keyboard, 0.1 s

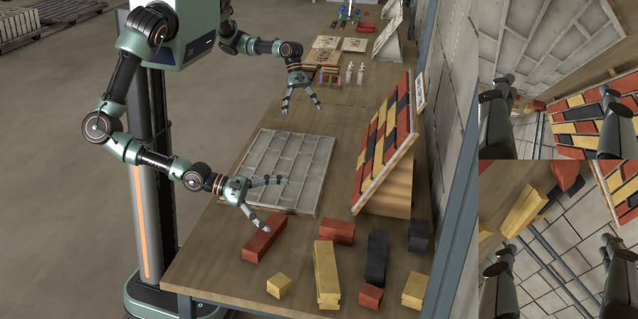R 104 769 1155, 94 19 -30, 35 -59 73, 126, tips 0 -75 146, 12 74 147, -12 74 147. L 248 758 1800, 18 85 -50, 94 0 34, 126, tips 0 75 145, 12 -74 147, -12 -74 147. Base. Camera 1791, 0 48 88, 100 0 0

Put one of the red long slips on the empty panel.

R> d8 f11 w2 i4 e1 j3
